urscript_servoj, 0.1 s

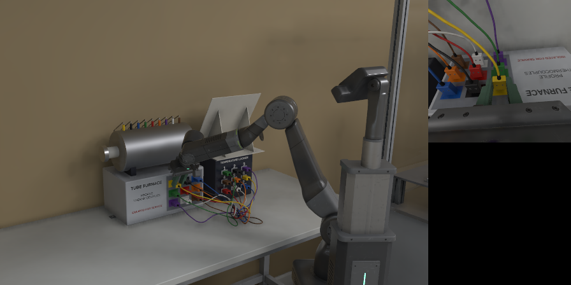R joints -72 36 74 -24 48 50, 378 562 145, 41 28 -87, -57 82 0, 24. Torso joints 330. Base. Camera -1397 473 781, 97 -3 -25, -3 -100 1
servoj([-1.2512, 0.6319, 1.2920, -0.4153, 0.8305, 0.8717])
rq_move(199)
set_torso([0.330])
set_base([0.000, 0.000, 0.0000])

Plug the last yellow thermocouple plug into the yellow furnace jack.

servoj([-1.2444, 0.6453, 1.2755, -0.4158, 0.8282, 0.8670])
rq_move(255)
